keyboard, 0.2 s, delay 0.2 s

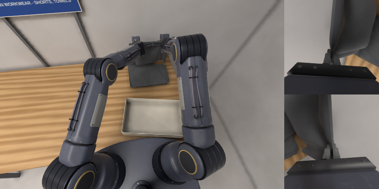R 130 556 779, -12 50 86, -7 -87 49, 7. L -47 557 756, -11 50 86, 7 87 -49, 6. Base. Head -8 58. Camera 778, 0 85 53, 100 0 0

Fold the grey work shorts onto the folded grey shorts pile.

R> f3 s5 x2 L> f3 s6 x2
